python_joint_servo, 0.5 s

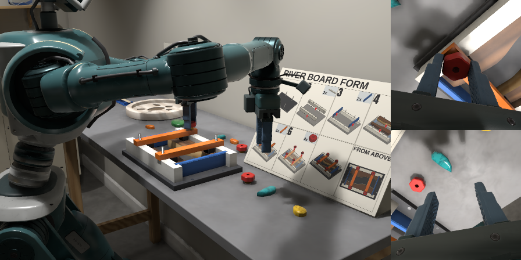R joints 102 40 -98 93 -81 89 -118, 492 -187 141, 0 0 -100, -16 -99 0, 50. L joints 66 49 -63 119 80 -105 -147, 392 193 91, 1 0 -100, -55 -84 0, 34. Torso joints 387. Base. Camera 163 -1056 456, 18 94 -29, 98 -20 -2
right.servo_j([1.784, 0.699, -1.718, 1.631, -1.408, 1.555, -2.064])
right.gripper.move(0.050)
left.servo_j([1.159, 0.848, -1.092, 2.085, 1.404, -1.835, -2.569])
left.gripper.move(0.034)
torso.move(0.387)
base.move(0.000, 0.000, 0.000)

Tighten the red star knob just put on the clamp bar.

left.gripper.move(0.052)
